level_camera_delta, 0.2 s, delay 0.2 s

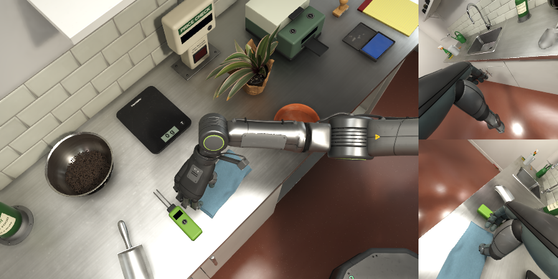R -95 1034 316, 7 99 9, -62 11 -77, 44, tips 18 25 148, 25 87 149, 5 87 149, -15 88 144, -33 89 130. L -79 884 -274, 0 100 0, 100 0 -2, 114, tips 18 13 147, 25 -124 148, 5 -124 149, -15 -125 145, -33 -123 122. Camera 2009, -7 90 42, 100 8 0

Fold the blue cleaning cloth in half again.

R494532481500500500501t500500500i500500500m500500500r500499500l500500500 L500500500
